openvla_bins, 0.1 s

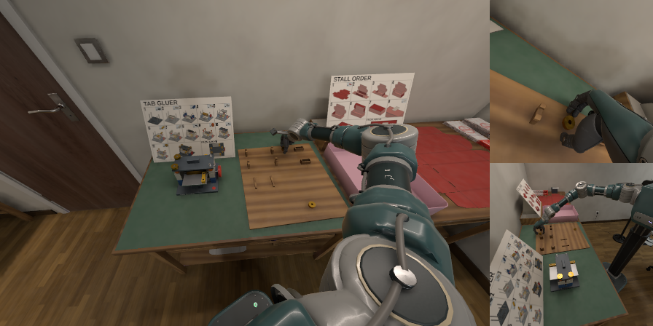R 212 -81 882, 0 68 74, 4 -73 68, 39, tips 15 20 125, 24 74 125, 6 73 125, -10 40 66, -21 39 59. Base. Head -30 47. Camera 620, 0 -68 -73

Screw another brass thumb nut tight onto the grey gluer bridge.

128 128 128 128 128 128 75 128 129 128 128 127 128 128 127 128 128 128 128 128 128 128 128 128 128 128 128
